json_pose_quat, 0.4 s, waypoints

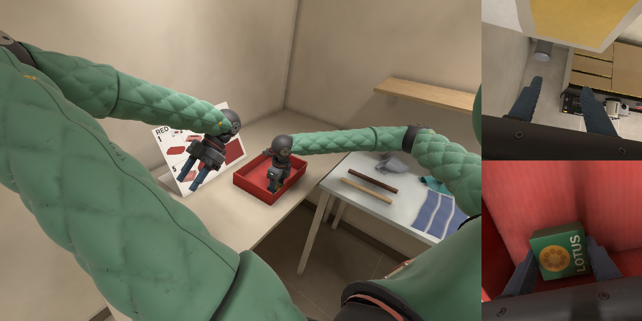R 692 -127 29, 0 0 -100, 43 -90 0, 57. L 611 259 249, -29 71 -64, -93 -37 1, 50. Base. Camera 79 349 701, 73 -36 -58, -42 -91 3
{"right": {"position": [0.692, -0.127, 0.029], "rotation": [0.002, 0.975, 0.221, 0.000], "gripper": 0.057}, "left": {"position": [0.611, 0.259, 0.249], "rotation": [0.233, -0.751, 0.509, 0.351], "gripper": 0.050}, "base": [0.000, 0.000, 0.000]}

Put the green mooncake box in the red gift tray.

{"right": {"position": [0.692, -0.126, 0.023], "gripper": 0.054}, "left": {"rotation": [0.235, -0.752, 0.508, 0.350]}}
